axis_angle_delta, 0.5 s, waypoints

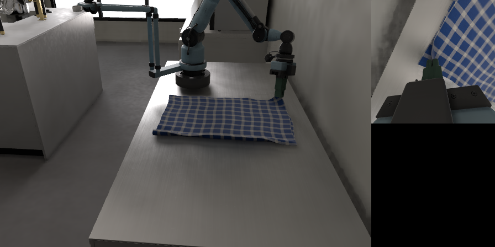R 385 111 41, 15 -22 -96, -5 -98 21, 2. Camera 1011 -885 540, -67 56 -49, 64 77 0

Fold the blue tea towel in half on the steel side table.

position: 0.0 0.4 -0.4; rotation: 0.73 -0.68 0.02 0.6; gripper: 4.2
